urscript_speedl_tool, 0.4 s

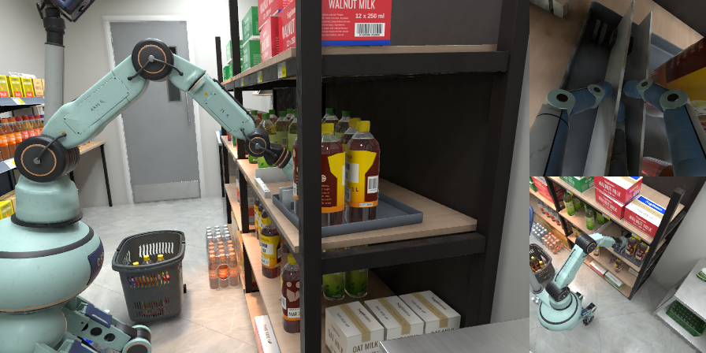R 177 281 1005, 81 58 9, 11 0 -99, 16, tips 0 -15 147, 14 8 147, -15 8 147. Base. Camera 1204, -1 24 97, 100 4 0

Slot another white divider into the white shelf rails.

speedl(in_tool([0.000, 0.000, 0.000, 0.00, 0.00, 0.00]), a=5)
rq_move(255)
set_thumb([0.000, -0.001, 0.000])
set_index([-0.013, -0.007, 0.000])
set_middle([0.013, -0.007, 0.000])
set_base([0.000, 0.000, 0.000])
